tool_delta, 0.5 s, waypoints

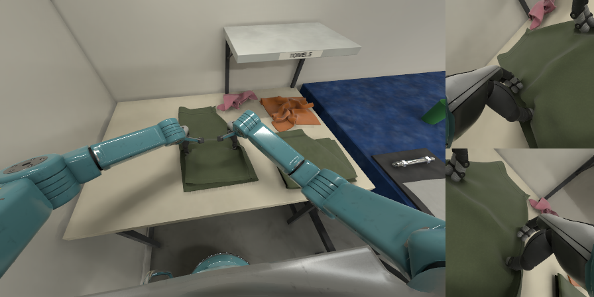R 43 538 464, 0 100 0, -15 0 99, 54, tips 15 12 124, 21 81 125, 5 80 125. L -156 537 434, 0 100 0, 15 0 -99, 54, tips 16 -12 124, 21 -81 125, 4 -81 125. Base. Head -8 52. Camera 555, 0 79 62, 100 0 0

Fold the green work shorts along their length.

R500500503500500500446t504540491i499475496m499487498 L499499502500500500446t503459490i499526495m500516498 B500500500
